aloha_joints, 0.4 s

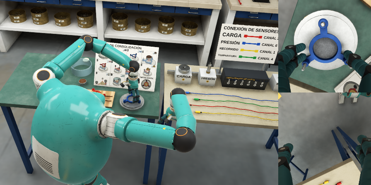R joints 65 111 -54 130 108 -81 -52, 297 -383 162, 0 0 -100, 0 100 0, 126, tips 0 -75 146, 12 74 147, -12 74 147. L joints 111 29 -105 83 -68 63 127, 466 -5 56, -1 -1 -100, 52 85 -2, 77, tips 0 48 145, 12 -46 147, -12 -46 146. Torso joints 483. Base. Camera -615 -771 1260, 62 42 -66, 58 -81 4
[1.936, 0.512, -1.835, 1.457, -1.193, 1.102, 2.214, 0.61, 0.000, 0.048, 0.145, 0.012, -0.046, 0.147, -0.012, -0.046, 0.146, 1.138, 1.943, -0.940, 2.272, 1.879, -1.411, -0.906, 1.00, 0.000, -0.075, 0.146, 0.012, 0.074, 0.147, -0.012, 0.074, 0.147, 0.483, 0.000, 0.000, 0.000]

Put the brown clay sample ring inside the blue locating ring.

[1.992, 0.559, -1.802, 1.489, -1.154, 1.157, 2.205, 0.61, 0.000, 0.047, 0.145, 0.012, -0.047, 0.147, -0.012, -0.046, 0.146, 1.138, 1.943, -0.940, 2.272, 1.878, -1.412, -0.905, 1.00, 0.000, -0.075, 0.146, 0.012, 0.074, 0.147, -0.012, 0.074, 0.147, 0.483, 0.000, 0.000, 0.000]
